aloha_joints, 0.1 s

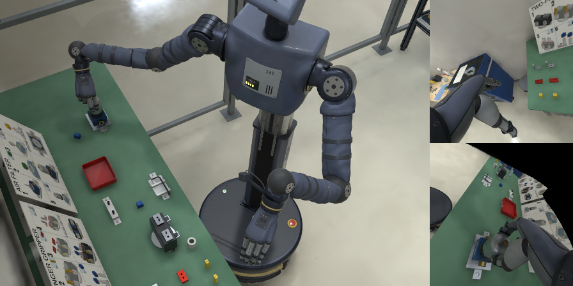R joints -8 40 64 61 59 -105 -103, 228 -658 110, 0 -1 -100, 73 68 0, 43, tips 16 16 125, 24 75 125, 7 74 125, -10 43 56, -22 42 51. L joints 34 23 -19 114 21 -102 27, 554 198 305, 0 0 -100, -100 0 0, 96, tips 15 12 123, 21 -106 124, 4 -106 125, -13 -107 122, -28 -104 102. Torso joints 939. Base. Camera 1194 387 1658, -53 -27 -80, -48 88 2
[0.588, 0.393, -0.338, 1.993, 0.358, -1.785, 0.463, 1.00, 0.015, 0.012, 0.123, 0.021, -0.106, 0.124, 0.004, -0.106, 0.125, -0.013, -0.107, 0.122, -0.028, -0.104, 0.102, -0.134, 0.694, 1.122, 1.069, 1.034, -1.838, -1.806, 0.45, 0.016, 0.016, 0.125, 0.024, 0.075, 0.125, 0.007, 0.074, 0.125, -0.010, 0.043, 0.056, -0.022, 0.042, 0.051, 0.939, 0.000, 0.000, 0.000]

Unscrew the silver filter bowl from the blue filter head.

[0.590, 0.394, -0.336, 1.990, 0.361, -1.785, 0.461, 1.00, 0.015, 0.012, 0.123, 0.021, -0.106, 0.124, 0.004, -0.106, 0.125, -0.013, -0.107, 0.122, -0.028, -0.104, 0.102, -0.175, 0.896, 0.783, 0.867, 1.271, -1.867, -2.144, 0.30, 0.021, 0.062, 0.107, 0.022, 0.052, 0.119, 0.006, 0.053, 0.118, -0.010, 0.043, 0.056, -0.021, 0.041, 0.052, 0.938, 0.000, 0.000, 0.000]
